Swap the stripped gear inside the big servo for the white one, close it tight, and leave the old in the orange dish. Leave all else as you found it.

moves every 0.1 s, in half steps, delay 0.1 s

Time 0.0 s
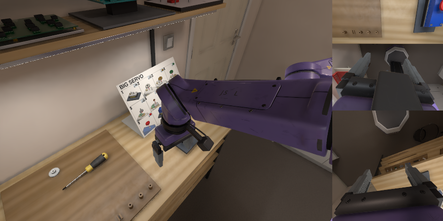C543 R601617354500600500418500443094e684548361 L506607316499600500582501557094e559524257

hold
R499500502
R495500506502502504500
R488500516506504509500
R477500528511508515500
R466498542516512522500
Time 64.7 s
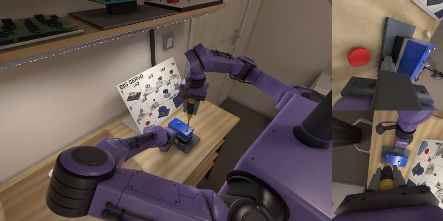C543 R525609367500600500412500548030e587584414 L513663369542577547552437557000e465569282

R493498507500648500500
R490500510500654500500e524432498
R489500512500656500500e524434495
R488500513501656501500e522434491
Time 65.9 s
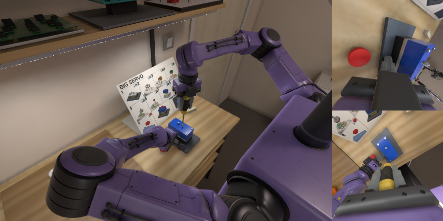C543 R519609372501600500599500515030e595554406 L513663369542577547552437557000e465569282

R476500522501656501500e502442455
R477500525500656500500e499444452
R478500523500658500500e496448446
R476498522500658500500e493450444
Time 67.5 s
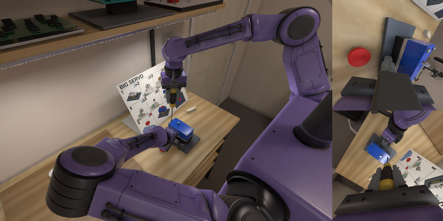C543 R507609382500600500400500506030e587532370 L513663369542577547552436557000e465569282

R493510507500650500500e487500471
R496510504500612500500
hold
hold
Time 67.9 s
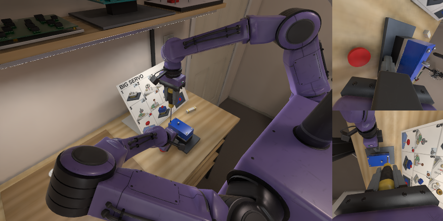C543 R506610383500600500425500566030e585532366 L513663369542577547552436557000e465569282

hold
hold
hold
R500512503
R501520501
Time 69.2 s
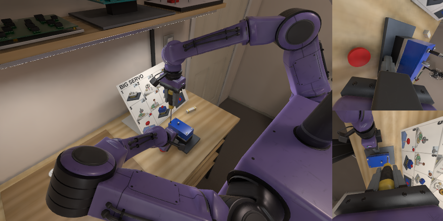C543 R506612383500600501413500549030e585533370 L513663369542577547552437557000e465569282

R499508504499348499500e513522576
R499508504499344499500e510526576
R499508504499344499500e509532575
R499508504499344499500e507536571
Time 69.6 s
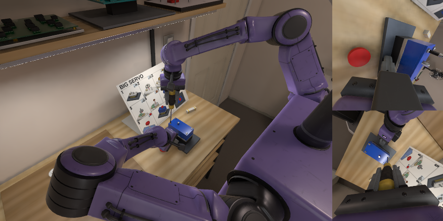C543 R506612383500600501404500472030e587536380 L513663369542577547552437557000e465569282

R499508504499344499500e506540569
R497506503499344499500e503544566
R499506501499344499500
R499506501499344499500
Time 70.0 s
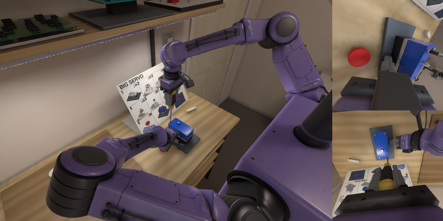C543 R506612383500600501456501410030e588542390 L513663369542577547552437557000e465569282

R499506501499344499500e498552557
R499506501499344499500
R500506503499344499500e497560552
R500506503499352499500
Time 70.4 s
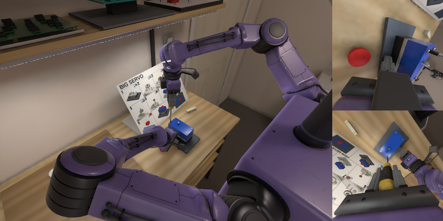C543 R506612383500600501536501407030e588549398 L513663369542577547552437557000e465569282

R500506503499390499500
hold
R500506503499472499500
hold
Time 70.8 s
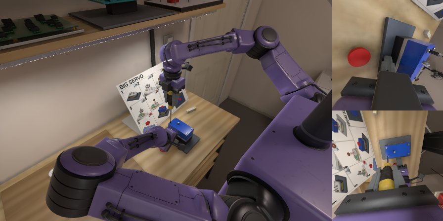C543 R506612383500600500580501440030e588554402 L513663369542577547552437557000e465569282

hold
hold
R499494501
R499486501499506499500
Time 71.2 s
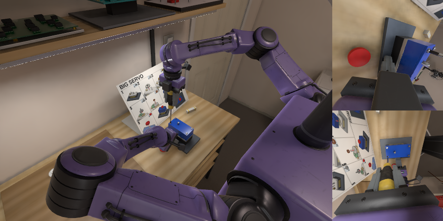C543 R506612383499600500581501442030e588554402 L513663369542577547552437557000e465569282

R499484501499544499500e501480487
R500486500500590500500e504466476
R501492501500628500500e505454466
R500498503500646500500e505450457
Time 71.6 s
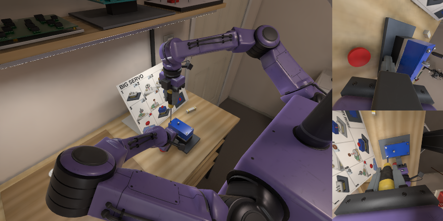C543 R506610383500600500564500423030e588550399 L513663369542577547552437557000e465569282

R500498503500652500500
R500500503500652500500e500452448
R500498503500654500500
R500500503500654500500e499458443
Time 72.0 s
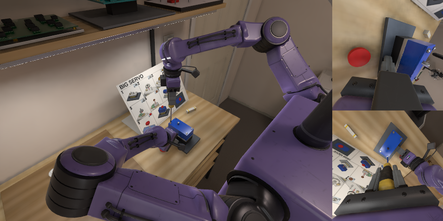C543 R506610383500600500489500401030e589542391 L513663369542577547552436557000e465569282

R500500503500654500500
R500500503500654500500
R500500503500654500500e493468435
R500498503500654500500
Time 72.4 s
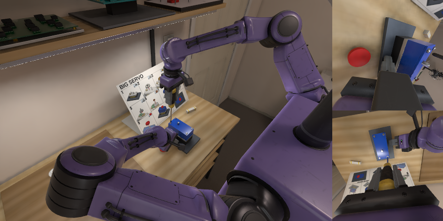C543 R506610383500600500420500440030e588536381 L513663369542577547552437557000e465569282

R500498503500654500500
R500498503500654500500e489480434
R499500501500654500500e489486439
R497500503500646500500e491492458
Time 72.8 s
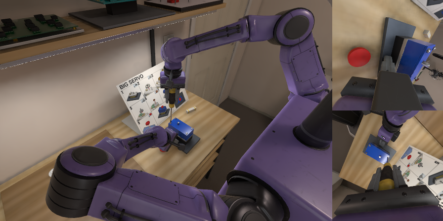C543 R507610383500600500402500518030e586533371 L513663369542577547552436557000e465569282

R497500503500608500500
R499500504500564500500
hold
hold
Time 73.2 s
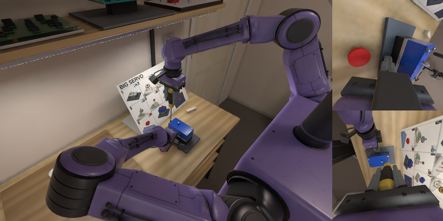C543 R506610383500600499426500568030e586532368 L513663369542577547552437557000e465569282

hold
hold
R500512500
R500520500500492500500
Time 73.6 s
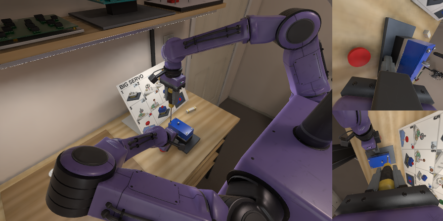C543 R506610383500600500428500569030e586532368 L513663369542577547552437557000e465569282

R500522500500452500500e499508527
R499514501500406500500e507512548
R499508501500368500500e510516565
R499506501499350499500e510522573
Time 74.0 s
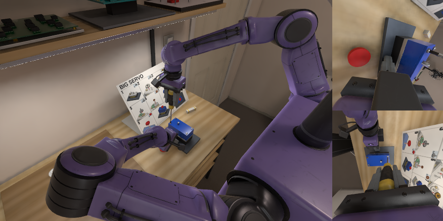C543 R506612383500600501408500539030e586533372 L513663369542577547552437557000e465569282

R497506503499342499500
R497506503499340499500
R500506503499338499500e509538575
R500506503499338499500
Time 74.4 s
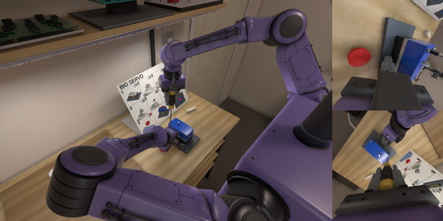C543 R506612383500600501410500457030e588537383 L513663369542577547552437557000e465569282

R499506501499338499500
R497506503497338497500e502550568
R499506501497338497500
R499506501497338497500e499558562
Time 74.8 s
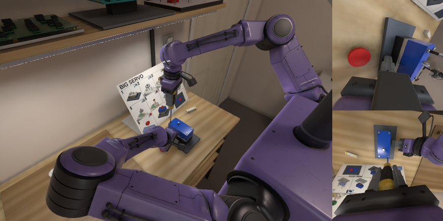C543 R506612383500600501473501404030e588544393 L513663369542577547552437557000e465569282

R500506503497338497500
R500506503499338499500e497562552
R500506503499338499500
R499506501499338499500e492564543
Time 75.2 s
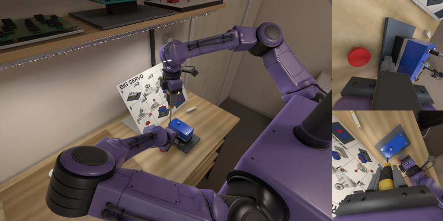C543 R506612383500600501555501417030e588552401 L513663369542577547552437557000e465569282

R499506501499338499500
R499506501499338499500e489566534
R501506501499338499500
R501506501499338499500e492568528
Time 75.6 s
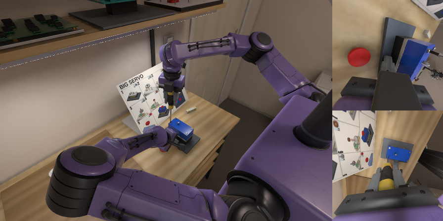C543 R506612383500600500599500487030e586561406 L513663369542577547552437557000e465569282

R501506501499338499500
R500506503499338499500e485570519
R500506503499338499500
R500506503499338499500e483572512
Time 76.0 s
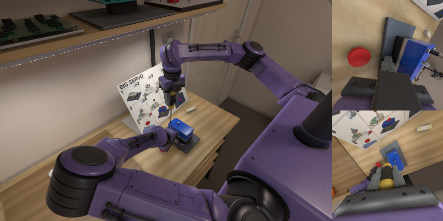C543 R506612383500600500575500567030e585571409 L513663369542577547552436557000e465569282

R501506501500338500500
R501506501500338500500e482572505
R500506503500338500500
R500506503499338499500e489554500
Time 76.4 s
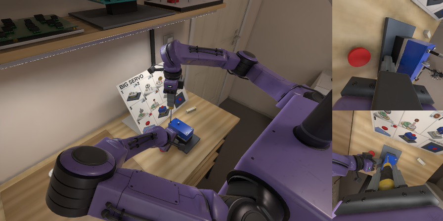C543 R506612383500600501498499600030e582581410 L513663369542577547552437557000e465569282

R500506503499338499500
R500506503499344499500
R499506501499384499500
hold
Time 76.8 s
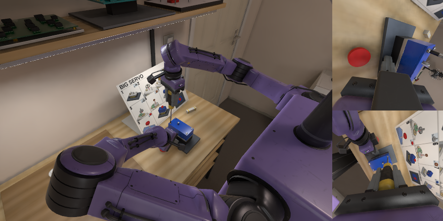C543 R506612383500600501427500568030e580587409 L513663369542577547552437557000e465569282

R499506501497470500500
hold
hold
hold
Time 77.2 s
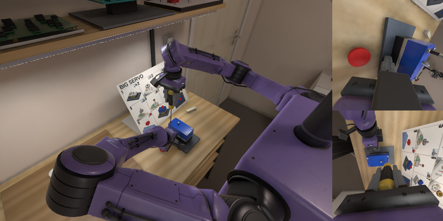C543 R506612383500600500419500558030e580588409 L513663369542577547552437557000e465569282

R499494501
R499484501500508500500
R499482501500548500500e503472500
R500486500500594500500e513460504
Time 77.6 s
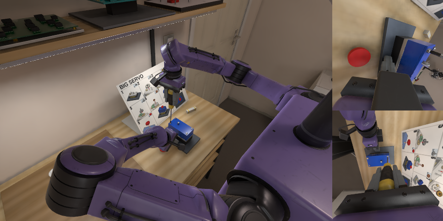C543 R506610383500600500422500562030e580586409 L513663369542577547552437558000e465569282

R500494500500632500500e516448504
R500498503500650500500
R500500503500658500500e521436501
R499500501500660500500
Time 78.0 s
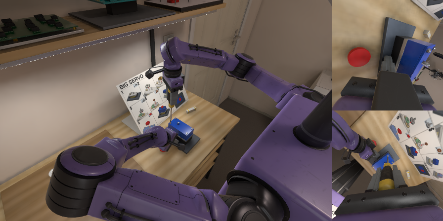C543 R506610383501600500483500599030e582578409 L513663369542577547552437557000e465569282

R499500501500660500500e520438494
R499498504501660501500
R499498504501660501500e517440488
R500500503501660501500
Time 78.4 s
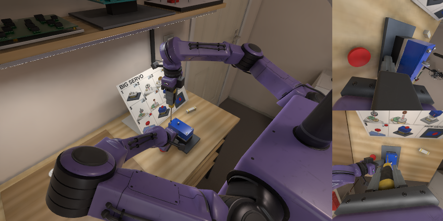C543 R506610383500600500564500577030e585568408 L513663369542577547552437557000e465569282

R499500501500660500500
R499500501500660500500e512440476
R499500501500662500500
R500500503500662500500
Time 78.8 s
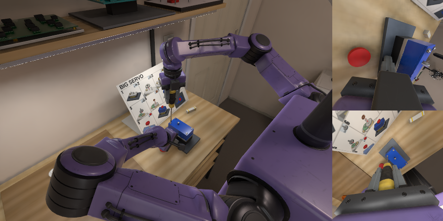C543 R506610383500600500600500503030e587558404 L513663369542577547552436557000e465569282

R500500503500662500500e511442466
R499498504500660500500
R499498504500660500500e506448459
R499498504500660500500
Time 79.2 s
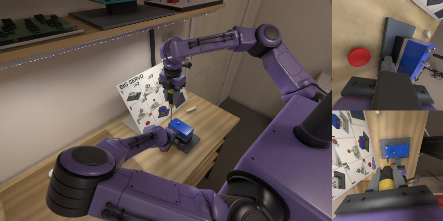C543 R506610383500600500567500426030e588549399 L513663369542577547552437557000e465569282

R500500503500662500500e503450450
R500500503500662500500
R500500503500660500500
R500500503500660500500e497456439
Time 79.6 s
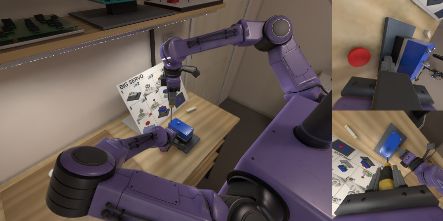C543 R507610383500600500488500401030e589541390 L513663369542577547552436557000e465569282

R500500503500660500500
R499500504500662500500e493466435
R497498503500662500500
R497498503500660500500
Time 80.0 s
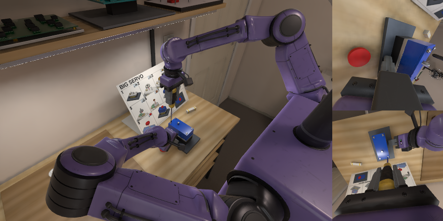C543 R507610383500600499417500444030e588536380 L513663369542577547552436557000e465569282

R499498501501660499500e489478431
R500500503501660499500
R500500503501660499500e492488451
R500500503501654501500
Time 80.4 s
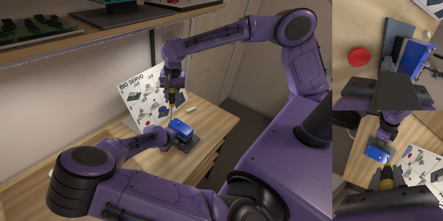C543 R507609383501600500403501526030e586533370 L513663369542577547552436557000e465569282

R499500501501614501500
hold
R499500501500528500500
hold
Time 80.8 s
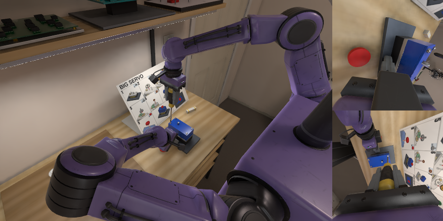C543 R507609383500600500427500568030e585532365 L513663369542577547552436557000e465569282

hold
hold
R500512503
R500522503500492500500
R499522501500452500500e501508528
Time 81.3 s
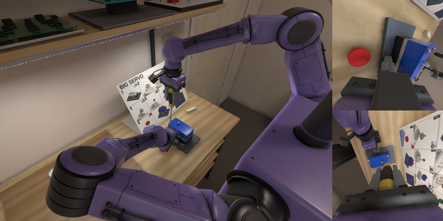C543 R507610383500600500428500569030e585532365 L513663369542577547552437557000e465569282

R497514503500406500500e507510551
R497506503500368500500e511514566
R497506503499350499500
R497506503499342499500
